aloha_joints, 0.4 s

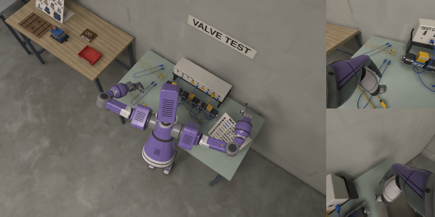R joints 61 101 -40 95 96 -66 78, 421 -522 325, 30 54 -78, 38 -82 -42, 14, tips 15 27 124, 15 68 125, 7 43 74, -10 40 66. L joints 36 105 -43 125 79 -30 72, 377 333 193, -1 -53 -85, -88 -40 26, 13, tips 15 -27 124, 15 -67 125, 7 -43 74, -10 -40 66. Torso joints 494. Base. Camera -582 -171 2198, 39 12 -91, 35 -94 2
[0.632, 1.828, -0.749, 2.185, 1.378, -0.525, 1.251, 0.14, 0.015, -0.027, 0.124, 0.015, -0.067, 0.125, 0.007, -0.043, 0.074, -0.010, -0.040, 0.066, 1.073, 1.770, -0.706, 1.652, 1.680, -1.145, 1.366, 0.14, 0.015, 0.027, 0.124, 0.015, 0.068, 0.125, 0.007, 0.043, 0.074, -0.010, 0.040, 0.066, 0.494, 0.000, 0.000, 0.000]

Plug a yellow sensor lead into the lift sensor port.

[0.776, 1.772, -1.027, 2.001, 2.034, -0.430, 0.084, 0.14, 0.015, -0.027, 0.124, 0.015, -0.067, 0.125, 0.006, -0.044, 0.074, -0.010, -0.040, 0.066, 1.070, 1.767, -0.707, 1.651, 1.677, -1.144, 1.367, 0.14, 0.015, 0.027, 0.124, 0.015, 0.068, 0.125, 0.007, 0.043, 0.074, -0.010, 0.040, 0.065, 0.495, 0.000, 0.000, 0.000]
